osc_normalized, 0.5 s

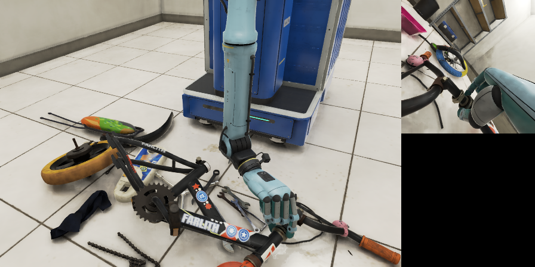R 799 312 80, 42 34 -84, 33 80 50, 19, tips 21 30 148, 21 80 149, 8 53 75, -12 51 67, -26 50 60. Camera 1316 386 695, -73 -42 -54, -49 87 -3

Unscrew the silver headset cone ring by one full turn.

[0.006, -0.003, 0.001, -0.005, 0.000, -0.003, 0.68, -0.028, -0.202, 0.063, -0.039, 0.201, 0.077, 0.000, 0.000, 0.000, 0.000, 0.000, 0.000, 0.000, 0.000, 0.000]
